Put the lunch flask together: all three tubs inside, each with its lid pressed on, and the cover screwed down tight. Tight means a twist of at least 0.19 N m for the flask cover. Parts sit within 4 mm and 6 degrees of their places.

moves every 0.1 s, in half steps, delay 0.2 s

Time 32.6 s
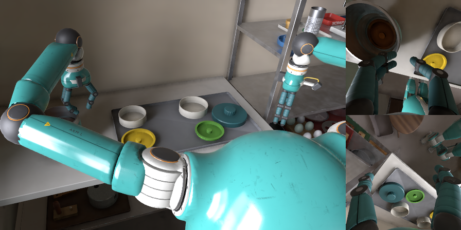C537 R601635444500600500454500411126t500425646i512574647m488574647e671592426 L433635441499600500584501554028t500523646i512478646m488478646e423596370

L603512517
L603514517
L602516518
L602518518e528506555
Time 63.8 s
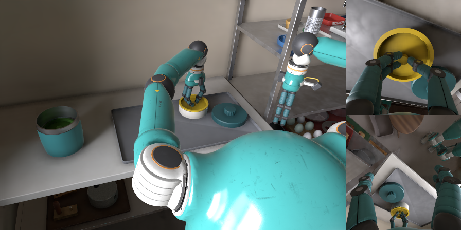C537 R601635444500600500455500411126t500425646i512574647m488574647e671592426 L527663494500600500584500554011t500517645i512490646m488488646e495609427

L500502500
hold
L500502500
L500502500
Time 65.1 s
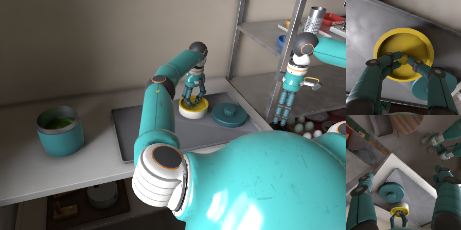C537 R601635444500600500455500411126t500425646i512574647m488574647e671592426 L527664494500600500584500554011t500517645i512490646m488488646e495609427

L500524500
hold
L500526500
hold
hold
L500528500
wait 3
L500520500
L500514500
L500504500
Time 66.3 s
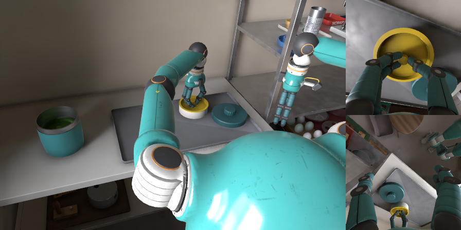C537 R601635444500600500455500411126t500425646i512574647m488574647e671592426 L527665494500600501584500554011t500517644i512490646m488488646e495609427

L500496500
L500486500
L500478500
L500484500
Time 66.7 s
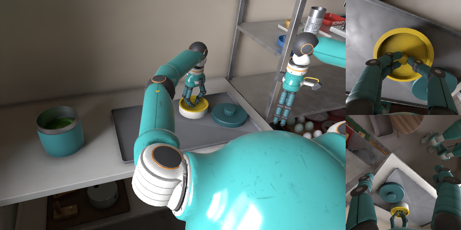C537 R601635444500600500455500411126t500425646i512574647m488574647e671592426 L527664494500600500584500554011t500517644i512490646m488488646e495609427

hold
hold
L500490500
L497480499
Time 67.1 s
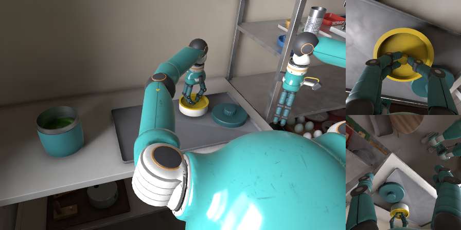C537 R601635444500600500454500411126t500425646i512574647m488574647e671592426 L527661494500600500584500554011t500517644i512490646m488488646e495608427

L494468496
L488458493
L473452486
L459454480
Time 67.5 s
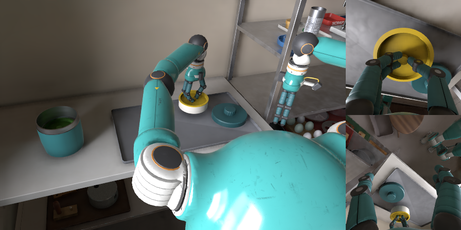C537 R601635444500600500455500411126t500425646i512574647m488574647e671592426 L526655494500600500584500554011t500517644i512490646m488488646e493604427

L440462471
L424472465
L416476463
L418476462
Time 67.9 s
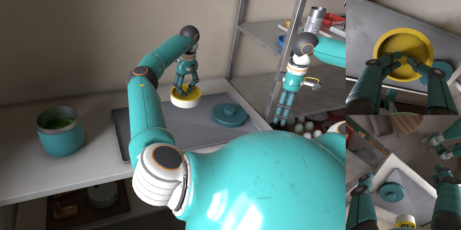C537 R601635444500600500455500411126t500425646i512574647m488574647e672592426 L513646488500600500584500554011t500517644i512490646m488488646e477601423

L419478459
L417478460
L417476460
L417478460
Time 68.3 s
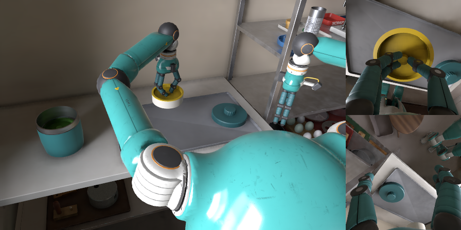C537 R601635444500600500455500411126t500425646i512574647m488574647e672592426 L494641479500600501584500554011t500517644i512490646m488488646e458599415

L417480460e443476454
L419478461498500501500e447474450
L419476461e452482450
L419478459
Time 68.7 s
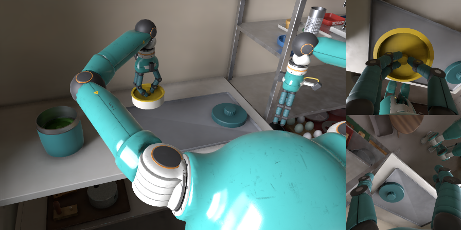C537 R601635444500600500455500411126t500425646i512574647m488574647e671592426 L476636470500600500584500554011t500517644i512490646m488488646e445595404

L419480459
L419480459
L417480460
L417482460
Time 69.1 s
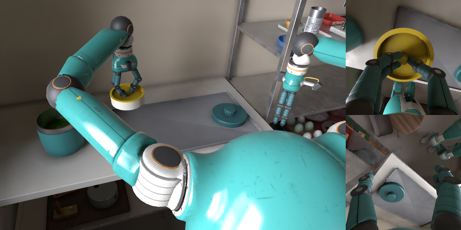C537 R601635444500600500455500411126t500425646i512574647m488574647e672592426 L458632461500600500584500554011t500517644i512490646m488488646e435593393

L417486460
L417488460
L416490458
L416494458
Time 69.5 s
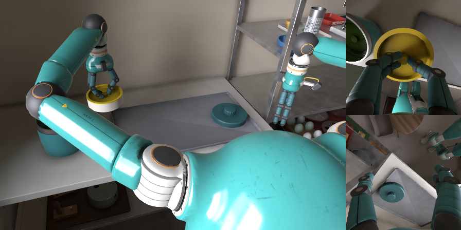C537 R601635444500600500455500411126t500425646i512574647m488574647e672592426 L439629452500600500584500554011t500517644i512490646m488488646e429592382

L416498458
L417500460499500503500
L423502464
L432500468
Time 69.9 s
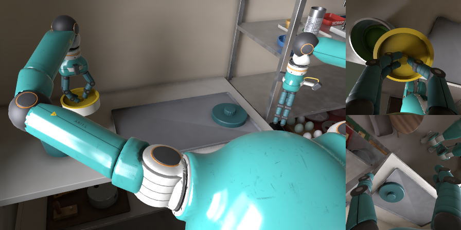C537 R601635444500600500455500411126t500425646i512574647m488574647e672592426 L421628443499600499584501554011t500517644i512490646m488488646e425592372

L445504473
L457508479
L469512486
L482514491
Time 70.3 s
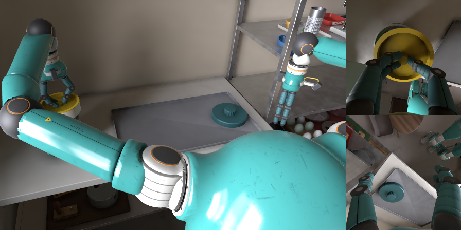C537 R601635444500600500454500411126t500425646i512574647m488574647e671592426 L408629437499600499584501554011t500517644i512490646m488488646e423592367

L492508497
L497502499
hold
hold
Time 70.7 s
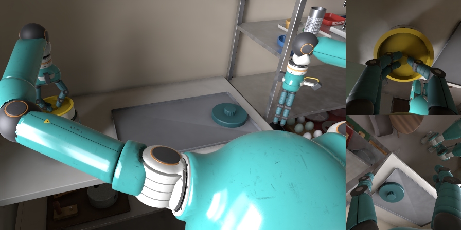C537 R601635444500600500454500411126t500425646i512574647m488574647e671592426 L405631436499600499584501554011t500517644i512490646m488488646e423593366

L501504502
L503510501
L503518501
L500522500e499498494
L500524500
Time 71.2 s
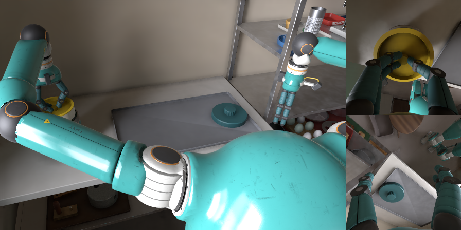C537 R601635444500600500455500411126t500425646i512574647m488574647e671592426 L406633436499600499584502554011t500517644i512490646m488488646e422593365

L500524500
L500526500
L500524500
L500518500
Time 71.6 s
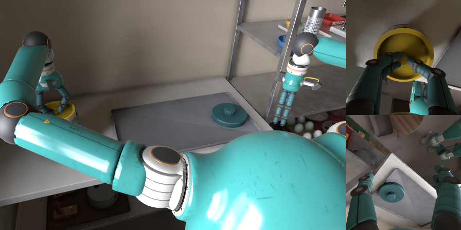C537 R601635444500600500455500411126t500425646i512574647m488574647e671592426 L406638436499600499584502554011t500517644i512490646m488488646e422594364

L502512499
L500506500
hold
hold
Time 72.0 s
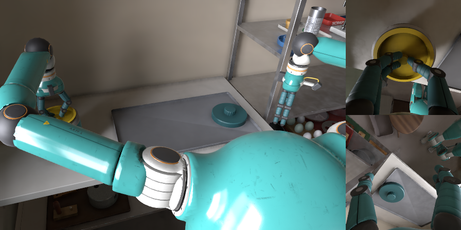C537 R601635444500600500455500411126t500425646i512574647m488574647e671592426 L406642436499600499584502554011t500517644i512490646m488488646e422594364

hold
L502500499
L502504499
L500504500t500481492i500515493
L500504500
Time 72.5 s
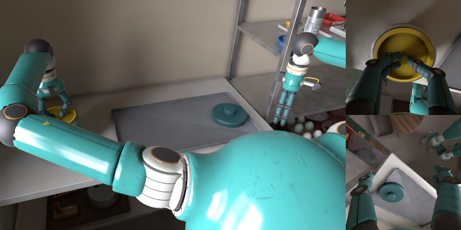C537 R601635444500600500454500411126t500425646i512574647m488574647e671592426 L406643436499600499584501554011t500517644i512490646m488488646e422594364

L500504500
L500506500
hold
L500504500
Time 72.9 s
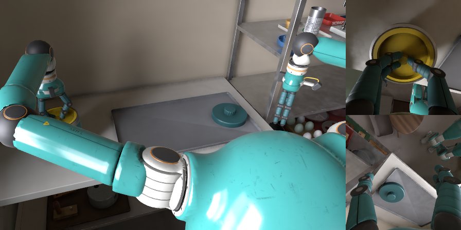C537 R601635444500600500454500411126t500425646i512574647m488574647e671592426 L406644436499600499584501554011t500517645i512490646m488488646e422595364

hold
L500504500
hold
L500500500
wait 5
Lt500487495i500511496m500512495
Lt500496499i500503499m500504499
Lt500501500i500499500m500499500
Lt500502500i500498500m500498500
Lt500503500i500497500m500497500
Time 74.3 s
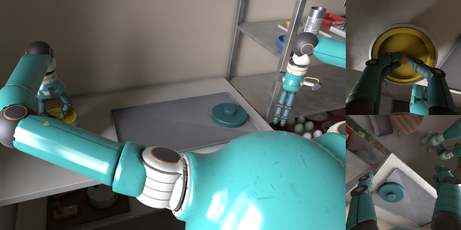C537 R601635444500600500455500411126t500425646i512574647m488574647e671592426 L406644436499600499584501554015t500519645i512488646m488486647e422595364

Lt500504500i500495500m500495500
Lt500515501i500481500m500483500
Lt500527500i500475500m500475500
Lt500530499m500479500
L500502500t500525498m500489500
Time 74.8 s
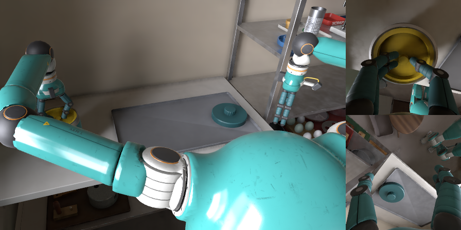C537 R601635444500600500455500411126t500425646i512574647m488574647e671592426 L406644436499600499584501554041t500531645i512473647m488472647e422595364

Lt500509499
Lt500496501
Lt500493501
hold
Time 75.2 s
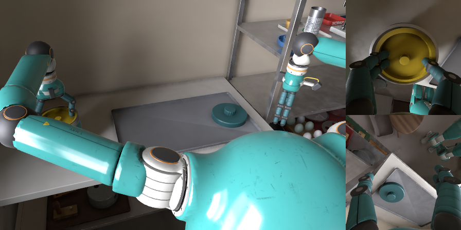C537 R601635444500600500455500411126t500425646i512574647m488574647e671592426 L406644436499600499584502554070t500549644i512462646m488462647e422595364

Lt500494500
Lt500494500i500504500m500504500
Lt500487499i500510499m500510499
Lt500483498i500513498m500514498
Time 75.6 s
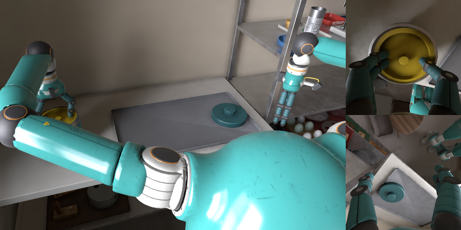C537 R601635444500600500455500411126t500425646i512574647m488574647e671592426 L406644436499600499584501554063t500542645i512462646m488462647e422595364

Lt500488498i500507499m500507499
Lt500508501i500492501m500492501
hold
L500498500m500490501
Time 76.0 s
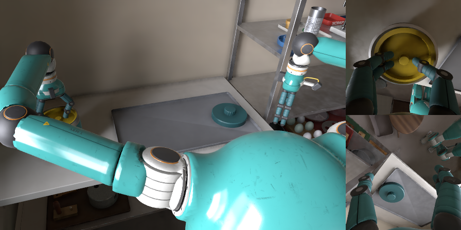C537 R601635444500600500455500411126t500425646i512574647m488574647e671592426 L406644436499600499584501554042t500529644i512471646m488470646e422595364

L500498500t500507501i500496500m500494500
L500492500m500498500
L500486500t500501500
L500476500t500499500
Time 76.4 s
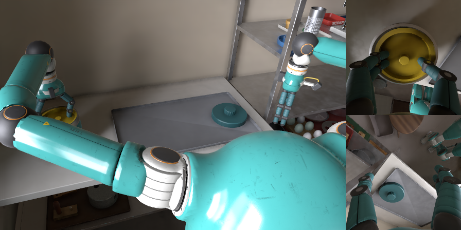C537 R601635444500600500455500411126t500425646i512574647m488574647e671592426 L406643436499600499584501554063t500541646i512462646m488461647e422595364

L500468500
L500464500
L500468500
L500482500
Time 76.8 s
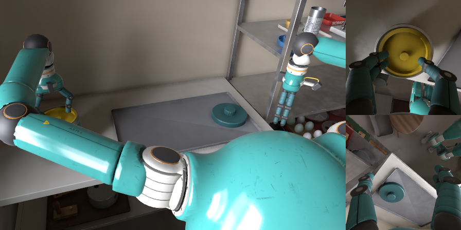C537 R601635444500600500455500411126t500425646i512574647m488574647e671592426 L406637436499600499584501554063t500541646i512461646m488461647e422593364

hold
hold
L500504500t500495500i500505500m500505500
L501508502t500488500i500512500m500512500
L501510502t500488500i500512500m500512500
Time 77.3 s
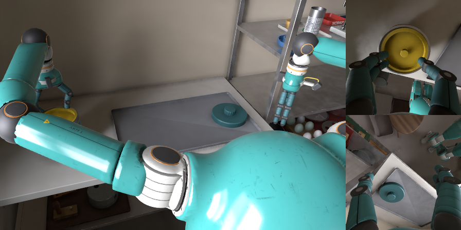C537 R601635444500600500455500411126t500425646i512574647m488574647e671592426 L406635436499600499584501554063t500541646i512461646m488461647e422593365

L503512501t500488500i500512500m500512500
L503512501t500496499i500502500m500503499
L501514502t500489497i500508498m500508498
L500514500t500498500i500501500m500502500
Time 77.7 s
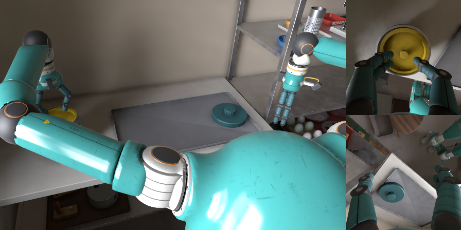C537 R601635444500600500455500411126t500425646i512574647m488574647e671592426 L406637436499600499584502554036t500527646i512474647m488474647e422594365

L502514499t500491498i500507499m500507499
L500514500t500501501i500501501m500501501
L501512502t500495499i500504499m500504499
L500510500t500503502i500499501m500499501
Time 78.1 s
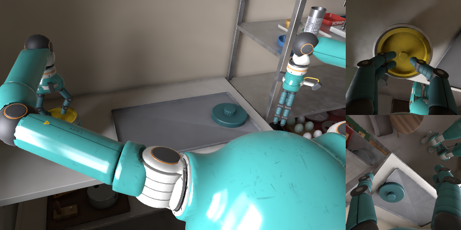C537 R601635444500600500455500411126t500425646i512574647m488574647e671592426 L406640436499600499584502554025t500520644i512479646m488479646e422594364

L500508500t500503501
L497504499
L497502499
L496502497
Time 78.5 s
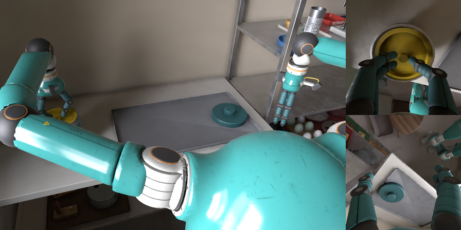C537 R601635444500600500455500411126t500425646i512574647m488574647e671592426 L406642436499600499584502554026t500522645i512479647m488479647e422595364

L496500497
L496500497
L496500497
L496500497
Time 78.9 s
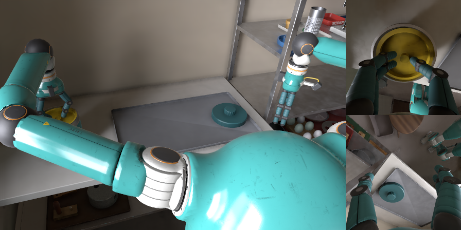C537 R601635444500600500455500411126t500425646i512574647m488574647e671592426 L405642436499600499584501554028t500523646i512478647m488478647e422595364

L496500497
hold
hold
hold
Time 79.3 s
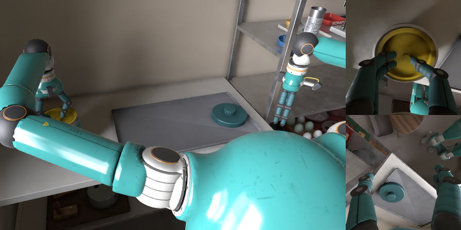C537 R601635444500600500455500411126t500425646i512574647m488574647e671592426 L405642435499600499584501554028t500523646i512478647m488478647e422595363

hold
L497500499
hold
L497500499t500499500
hold
L499500498
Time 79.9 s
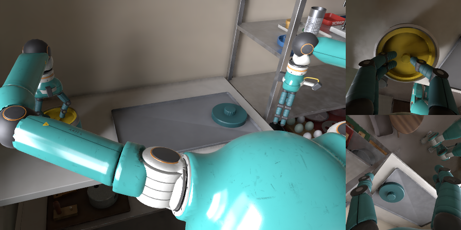C537 R601635444500600500455500411126t500425646i512574647m488574647e671592426 L404642435499600499584501554028t500523646i512478647m488478647e422595363

hold
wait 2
L500496500t500508500i500492500m500492500
L500492500t500519499i500484500m500483500
L501484502t500519500i500483500m500483500
